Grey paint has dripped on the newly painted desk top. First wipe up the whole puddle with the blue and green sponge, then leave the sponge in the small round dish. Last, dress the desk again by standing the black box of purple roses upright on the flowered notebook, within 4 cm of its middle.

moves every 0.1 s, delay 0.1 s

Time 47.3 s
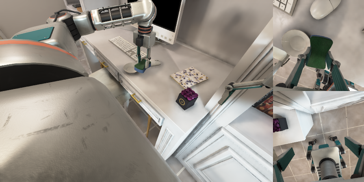C548 R574573290500600500560500420144e614516216 L506603400500600500580500440044e428547376

L471500515500504500500
L473501515500504500500
L474502515500504500500
L478504515500504501500
L481506513500504501500
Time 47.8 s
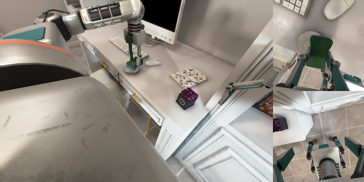C548 R574573290500600500560500420144e614516216 L495603407500600499576499435044e419546373

L488509509
L493511505501502500500
L498510502
L499508501
L500505500500501500500
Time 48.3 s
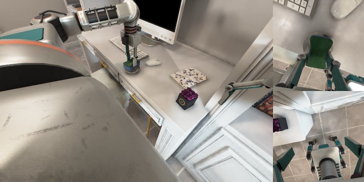C548 R574573290500600500560500420144e614516216 L490607410500600500573500432044e416547372

hold
hold
hold
hold
L500502501
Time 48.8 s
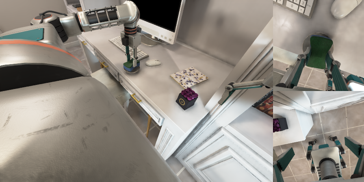C548 R574573290500600500560500420144e614516216 L490608410500600500573500431044e416547372

L500504502
L500506503
L500507502
L500507501
L500506500
